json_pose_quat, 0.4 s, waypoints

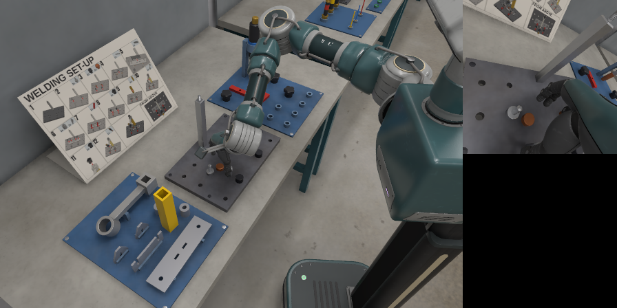R 459 -193 57, 0 0 -100, 45 -89 0, 74, tips 15 2 124, 24 92 125, 7 91 125, -10 40 66, -22 40 59. Base. Camera 399 471 860, 3 -65 -76, -100 -6 1
{"arm": {"position": [0.459, -0.193, 0.057], "rotation": [0.001, 0.973, 0.232, -0.001], "gripper": 0.074, "thumb": [0.015, 0.002, 0.124], "index": [0.024, 0.092, 0.125], "middle": [0.007, 0.091, 0.125], "ring": [-0.010, 0.040, 0.066], "little": [-0.022, 0.040, 0.059]}, "base": [0.000, 0.000, 0.000]}

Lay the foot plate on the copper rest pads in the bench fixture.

{"arm": {"position": [0.416, -0.071, 0.088], "rotation": [0.014, 0.936, 0.351, -0.010], "gripper": 0.075, "thumb": [0.015, 0.001, 0.124], "middle": [0.007, 0.092, 0.125]}}
